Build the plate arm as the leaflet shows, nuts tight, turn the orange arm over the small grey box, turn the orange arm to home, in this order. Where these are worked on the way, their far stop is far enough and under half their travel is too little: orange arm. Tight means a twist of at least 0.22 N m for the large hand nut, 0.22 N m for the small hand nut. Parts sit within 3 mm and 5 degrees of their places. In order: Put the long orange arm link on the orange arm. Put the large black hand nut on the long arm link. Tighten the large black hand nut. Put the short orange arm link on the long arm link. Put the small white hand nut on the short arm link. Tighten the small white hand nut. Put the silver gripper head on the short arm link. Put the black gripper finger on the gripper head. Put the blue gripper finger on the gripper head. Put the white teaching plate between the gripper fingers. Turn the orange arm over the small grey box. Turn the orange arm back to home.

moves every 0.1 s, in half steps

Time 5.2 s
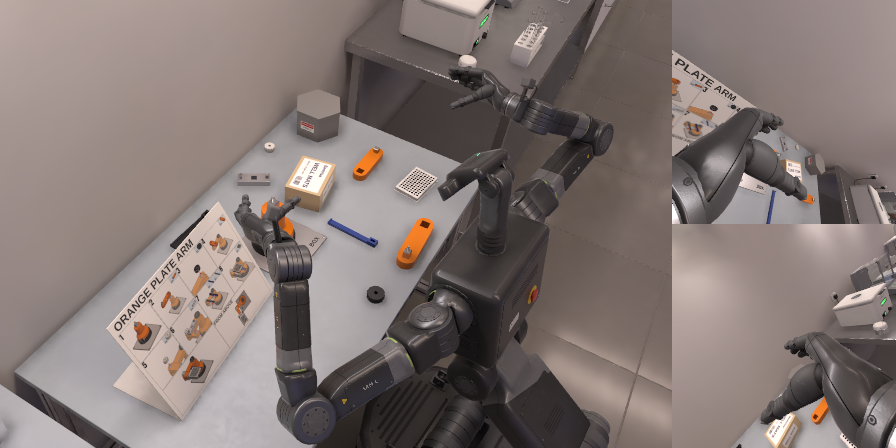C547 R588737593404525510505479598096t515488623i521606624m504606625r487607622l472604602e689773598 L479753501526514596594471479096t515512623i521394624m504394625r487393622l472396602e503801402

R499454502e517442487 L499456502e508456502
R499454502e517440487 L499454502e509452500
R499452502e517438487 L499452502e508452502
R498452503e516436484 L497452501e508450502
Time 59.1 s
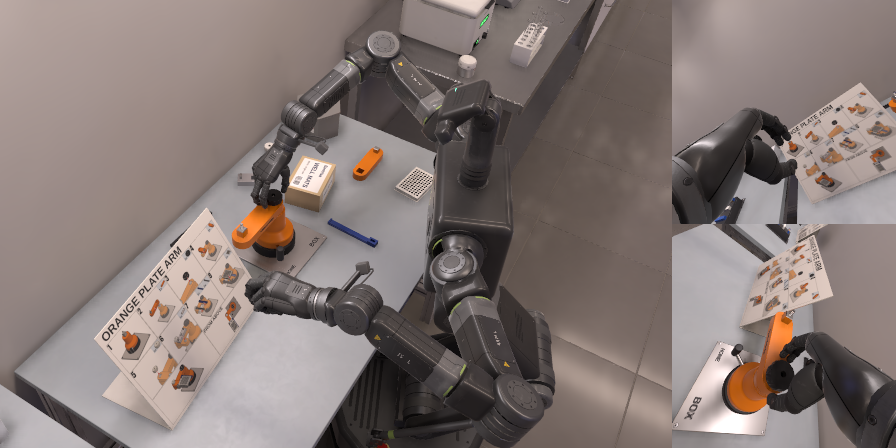C547 R477806560500600500432501427060t515509624i523584626m506584625r490540566l479539559e544743634 L481760439451585521578553467030t515476624i524431626m506431625r490460566l478460559e587752382

R499500502498412499500
R499500502500404500500
R499500502499392502500e445544455
R500500500499386502500
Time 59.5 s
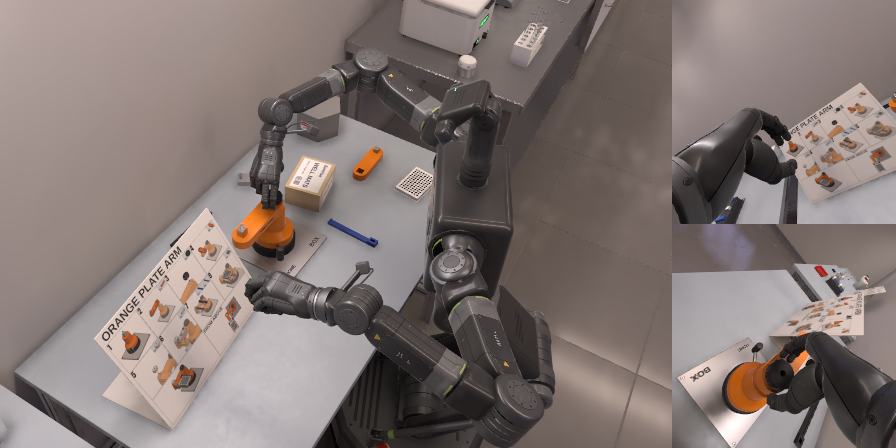C547 R477806560500600501494501400060t515509624i523584626m506584625r490540566l479539559e536754630 L481760440451585521578553467030t515476624i524431626m506431625r490460566l478460559e587752382

R500498500498382499500e428520416
R502500501500380500500
R501500503500380500500
R502502501502382501500e445502398
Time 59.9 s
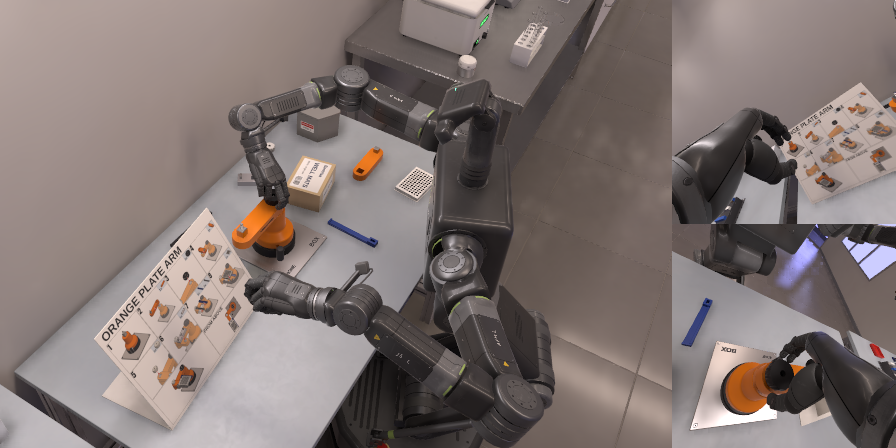C547 R477807560500600499567499426060t515509624i523584626m506584625r490540566l479539559e524758614 L480760439451585521578553467030t515476624i524431626m506431625r490460566l478460559e587752382

R499498502502414501500
R501498503504454500500
hold
R503498504502498501500
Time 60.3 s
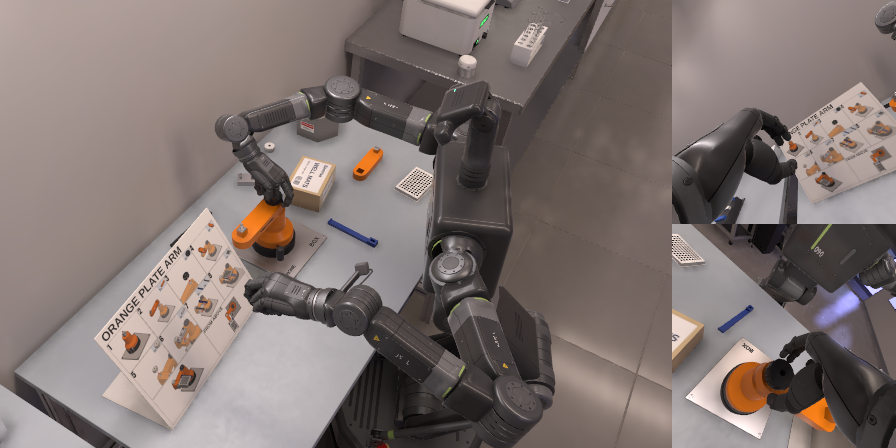C547 R477807560501600500590499457060t515509624i523584626m506584625r490540566l479539559e519758604 L480760439451585521578553467030t515476624i524431626m506431625r490460566l478460559e587752382

hold
Rt500504500i500497500m500496500
R500498500500504500500t500505500i500496500m500495500
R502498501500506500500t500505500i500495500m500495500
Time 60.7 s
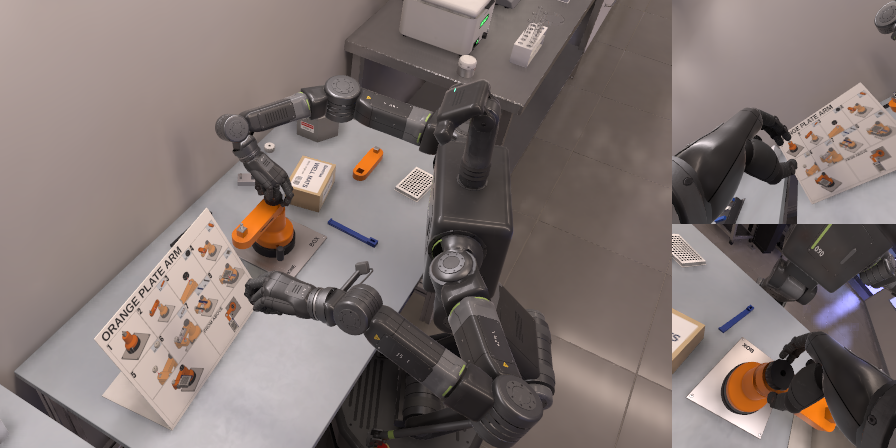C547 R477806560500600500590499456054t515512624i523582626m506581625r490540566l479539559e519757604 L480760439451585521578553467030t515476624i524431626m506431625r490460566l478460559e587752382

R501500503500506500500t500504500i500495500m500495500
R501500503500506500500t500504500i500495500m500495500
R501498503500510500500t500504500i500495500m500495500
R502498501500526500500t500504500i500499500m500501500
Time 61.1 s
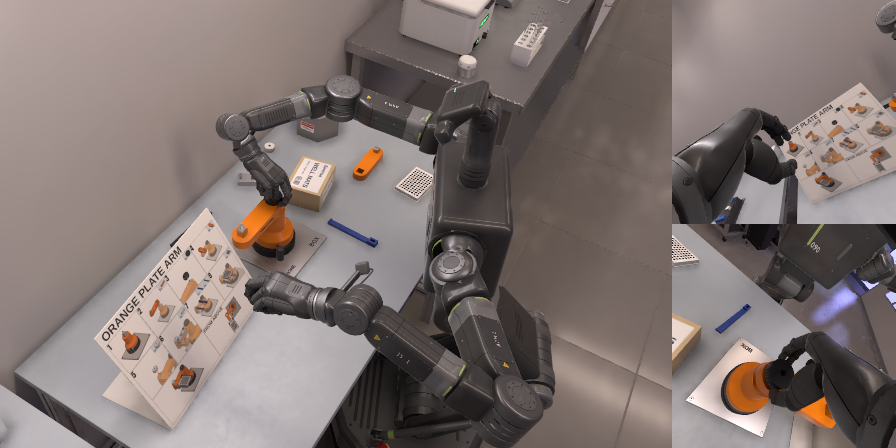C547 R477807560501600500588499453045t515516624i523577626m506577625r490540566l479539559e519758605 L480760439451585521578553467030t515476624i524431626m506431625r490460566l478460559e587752382

R501500503502562501500t500504500m500501500e527498554
R501500503500596500500t501506499i500496499m500496499r500500499
R502498505500616500500t502514497i500491498m500491498r500500497l500501498e560486598
R503496504499622502500t503522495i499487498m500488497l501500497
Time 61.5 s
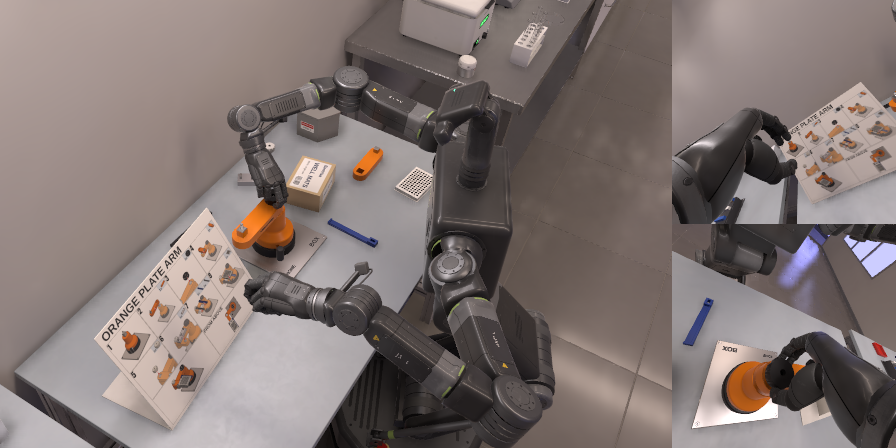C547 R476807560500600501551500414041t514519624i524575625m506574625r490540565l479539559e526757618 L480760440451585521578553467030t515476624i524431626m506431625r490460566l478460559e587752382

R503496502499622502500m500490497r500500497l501501497
R503496502497618501500t503522495i498487498m500489497r500500497l501501497e571468574
R503496502497612501500t503523495r500500497
R504496500499606502500r500500497l500500498e554436535
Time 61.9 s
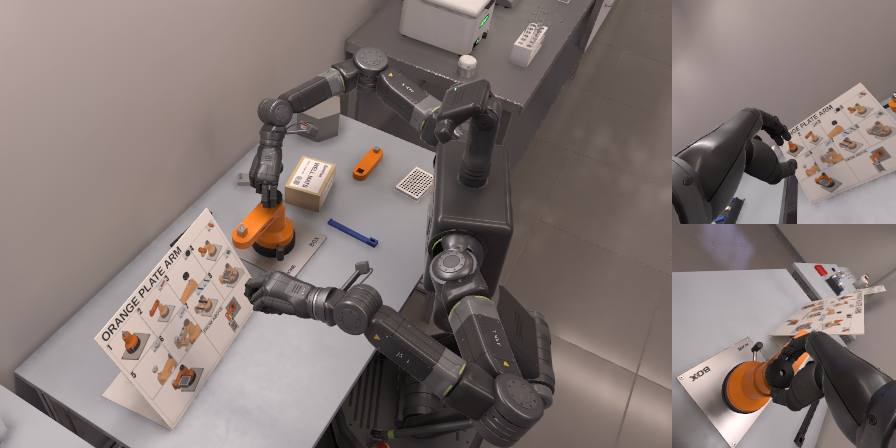C547 R476807560501600501476501403040t514519624i524575625m506574625r490540561l479540555e539751632 L480760440451585521578553467030t515476624i524431626m506431625r490460566l478460559e587752382

R503496499499596502500e541424514
R503496499499584502500r500501497l500500498
R503496499498576499500
R503496499500572500500e505450482
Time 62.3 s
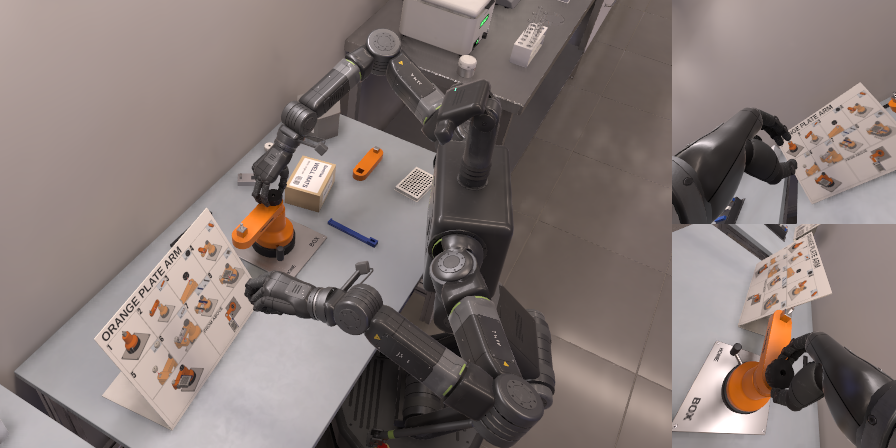C547 R477807560501600500426500433040t513519624i524574625m506574625r490541558l479540552e545738633 L480760440451585521578553467030t515476624i524431626m506431625r490460566l478460559e587752382

R503496499500574500500t505523494r500501499l500501499e495474484
R501496498502576501500
R501496498502586501500e473492471
R501496498502602501500t505523495r499501499l500501499
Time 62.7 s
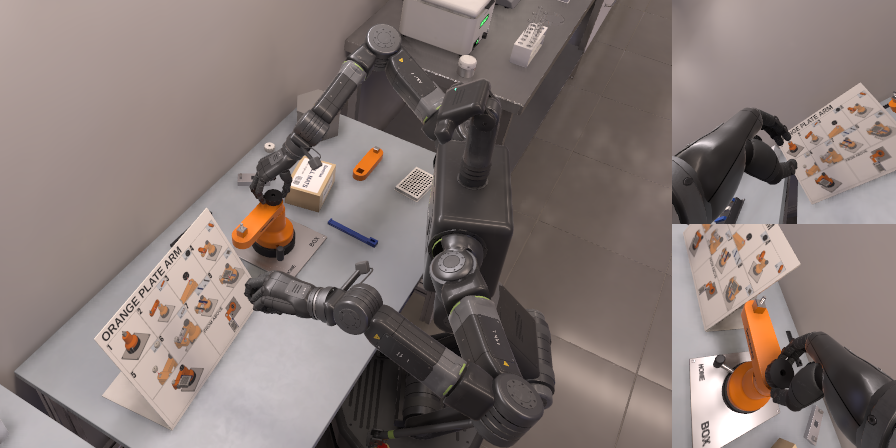C547 R477807561501600500403501477040t514519624i524575625m506574625r490542557l478541552e543734629 L480760440451585521578553466030t515476624i524431626m506431625r490460566l478460559e587752382

R499496497500614500500
R499496497502620501500
R499496497502620501500
R499496497502622501500e439492397
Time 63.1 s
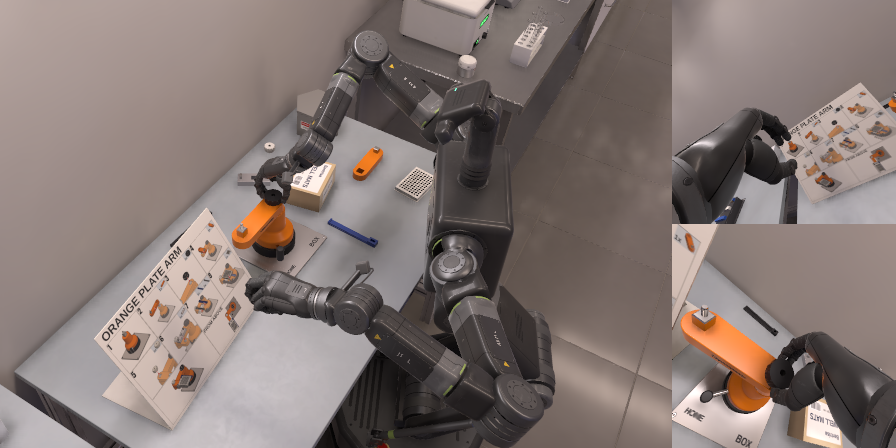C547 R477807561501600499410501543040t514519624i524574625m506573625r490542556l478542551e532732615 L481760440451585521578553467030t515476624i524431626m506431625r490460566l478460559e587752382

R497496498503620499500e449494400
R497494498503620499500e455500401
R496494500503622499500t506524494r500501500
R497494501502620501500e467522429
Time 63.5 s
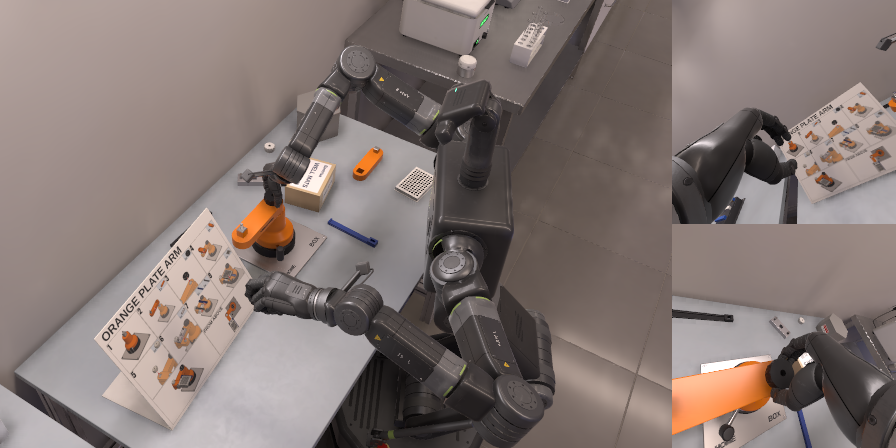C547 R477807560501600499477501597040t513519624i524574625m506573625r490542556l478542551e523732598 L481760439451585521578553467030t515476624i524431626m506431625r490460566l478460559e587752382

R497494501502620501500
R496496503500622500500e478524446
R496496503500604500500e484514454
R496494503500564500500
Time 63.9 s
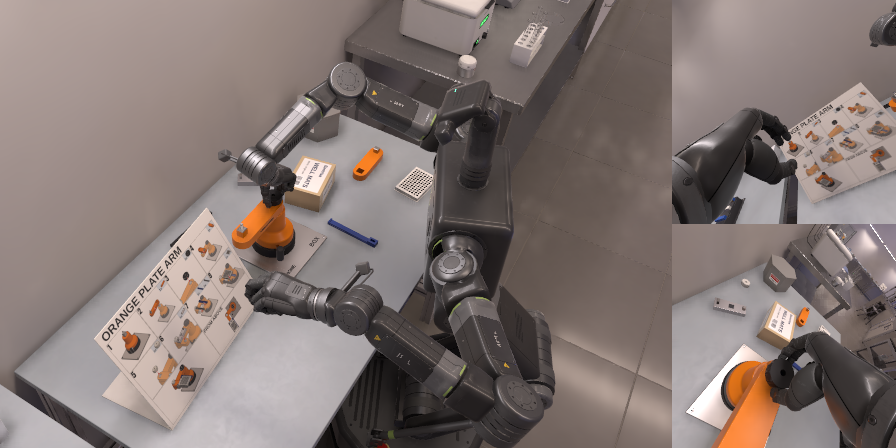C547 R477807560500600499551500586040t514519624i524575626m506574625r490543556l478542551e518737588 L481760439451585521578553467030t515476624i524431626m506431625r490460566l478460559e587752382

hold
hold
R498494503502498501500t505520496i499489498m500491497
R498494503502494501500t502508499i499495499m500496499
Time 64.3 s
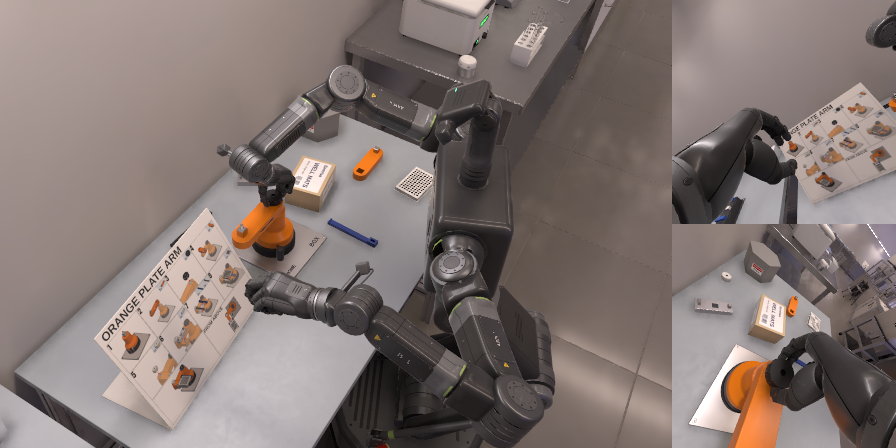C547 R477807560500600500560500580040t514519624i524575626m506574625r490543556l478542551e518737587 L481760439451585521578553467030t515476624i524431626m506431625r490460566l478460559e587752382

R498494503500484500500t500499500i500501500m500501500
R498494503500468500500i500501500
R498496503499434502500t500499500i500501500m500502500
R499498502499402502500t500498500i500502500m500502500e521460523
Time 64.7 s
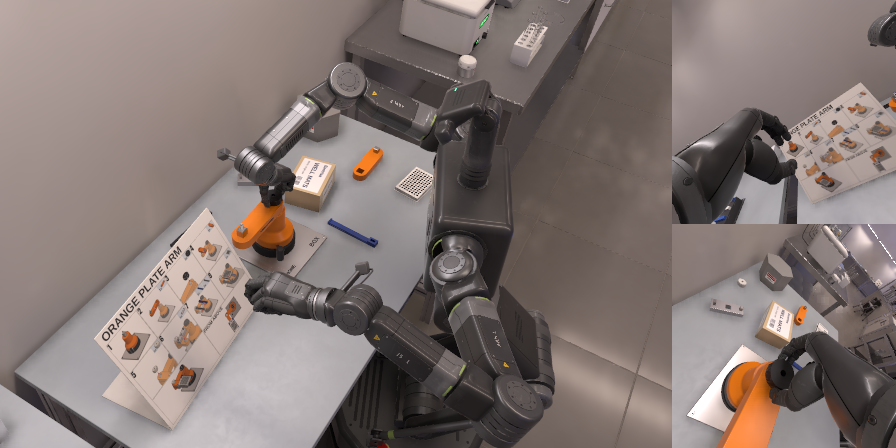C547 R477807560500600500541500591044t514517624i524577626m506576626r490543556l478542551e519735588 L480760439451585521578553467030t515476624i524431626m506431625r490460566l478460559e587752382

R501498503500386500500t500495500i500504500m500504500
R502496501500382500500t500492500i500508500m500508500r500500503l500499501
R502498501500382500500i500505500m500506500r500498506l501498505
R501498503500382500500t501497500r500499504l500498504e540478575
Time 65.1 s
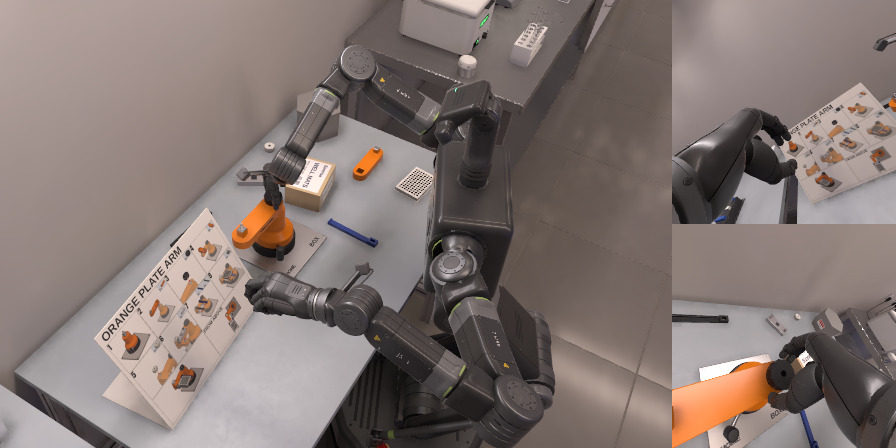C547 R477806560500600500465501594059t514510624i524584626m506584626r490542559l478541553e525728598 L480760439451585521578553467030t515476624i524431626m506431625r490460566l478460559e587752382

R501500503500382500500r500497504l500500504
R501498503499384502500r500498504l500499504e549498592
R502498501497382501500l501499504
R503498504497384501500e557518594
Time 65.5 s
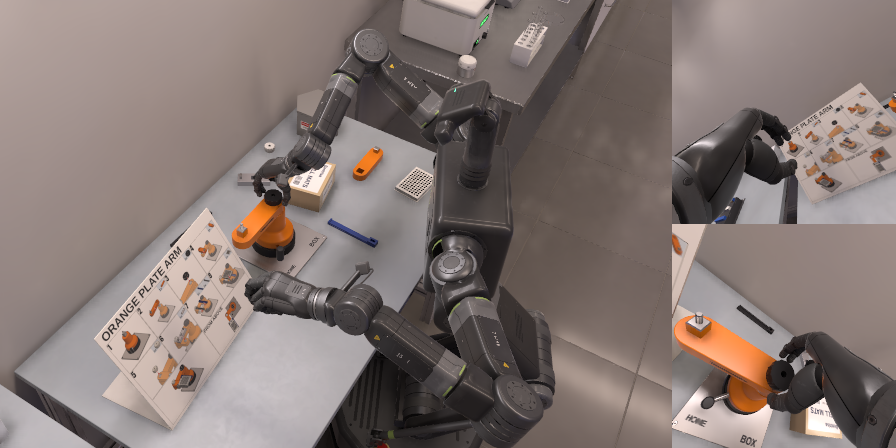C547 R477806560500600500409500542059t515510624i524584626m506584626r490540565l478539558e534728615 L481760439451585521578553467030t515476624i524431626m506431625r490460566l478460559e587752382

R501500503500386500500r500501501
R501498503499394502500
R499500502497404501500e537526553
R498500503497416501500
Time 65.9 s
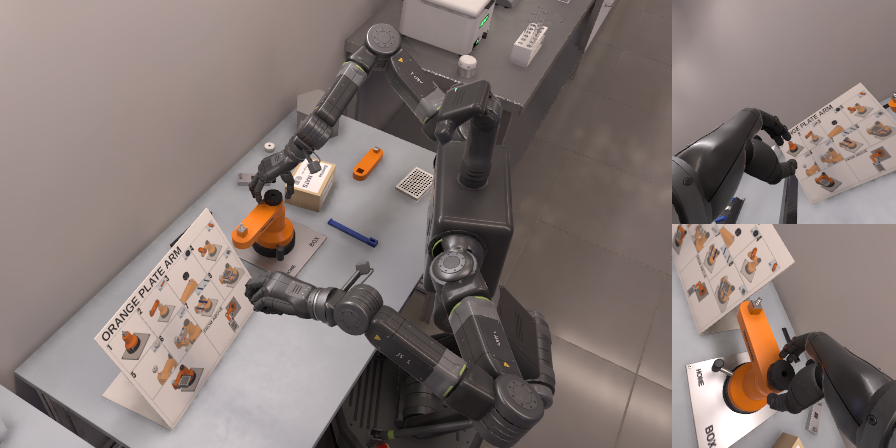C547 R477806560500600500404500471059t515510624i524584626m506584626r490540566l479539559e543733629 L481760439451585521578553467030t515476624i524431626m506431625r490460566l478460559e587752382

R497498505498424499500
R498498503498426499500e505550528
R498500503498426499500
R498502503500422500500
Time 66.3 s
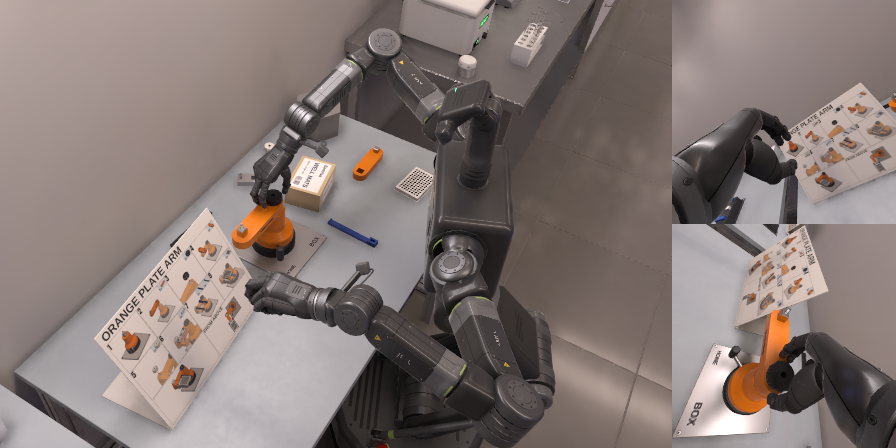C547 R477806560501600500430500429059t515510624i524584626m506584626r490540566l479539559e545740634 L481760439451585521578553467030t515476624i524431626m506431625r490460566l478460559e587752382

R498500503500416500500
R499498502499408502500
R502500501497400501500e453552469
R500500500500392500500
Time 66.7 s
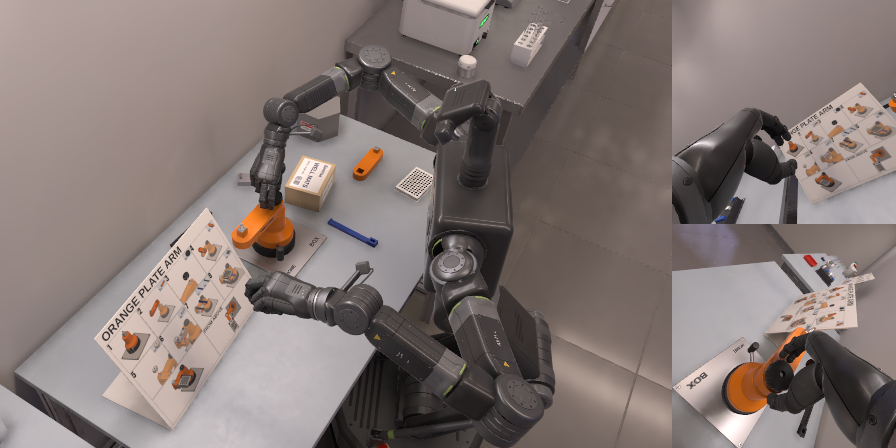C547 R477806560500600500473500404059t515510624i524584626m506584626r490540566l479539559e539752632 L481760440451585521578553467030t515476624i524431626m506431625r490460566l478460559e587752382

R499500502500384500500
R500500500500382500500e429520414
R502500501500380500500
R502498501502380501500
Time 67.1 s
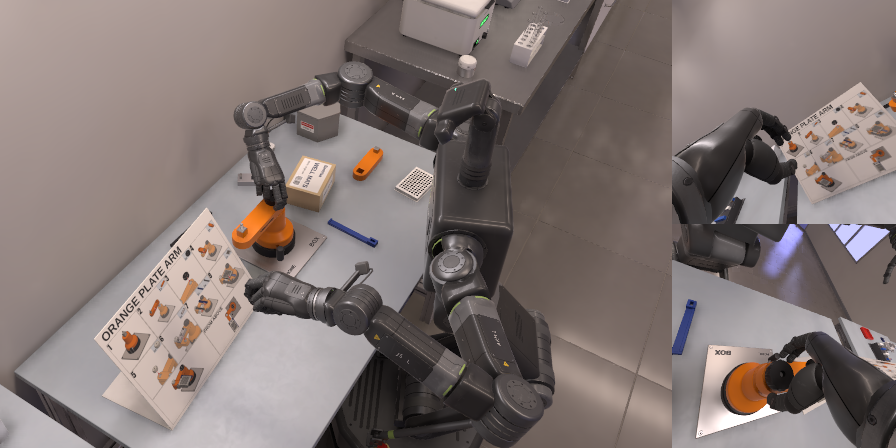C547 R477806560500600499555499417059t515510624i524584626m506584626r490540566l479539559e526757617 L480760439451585521578553467030t515476624i524431626m506431625r490460566l478460559e587752382

R502500501502388501500e449498403
R501498503502426501500
R500498504503466499500
hold
